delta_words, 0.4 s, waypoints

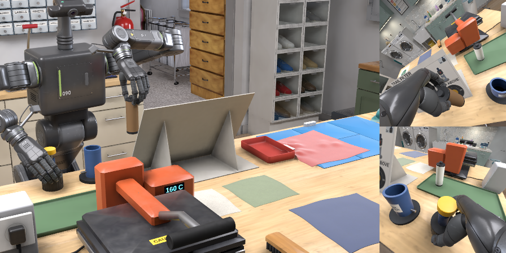R -445 642 1529, 39 87 29, 58 0 -81, 72, tips 15 4 124, 21 90 126, 4 91 125, -12 88 122, -27 88 109. L -202 447 1688, 0 100 -1, -65 0 76, 34, tips 15 -22 124, 21 -71 126, 4 -72 126, -12 -64 122, -27 -67 109. Base. Camera 1539, 0 31 95, 100 0 0

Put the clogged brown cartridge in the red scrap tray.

R right 5 up 105 near 4 tipnear 5 tipleft 7 open 8t500495500i500504500m500504500r500506500l499508498 L right 103 down 2 away 74 ccw 3 close 15t501476494i500516496m500510497r500500500l500500500 B500500500
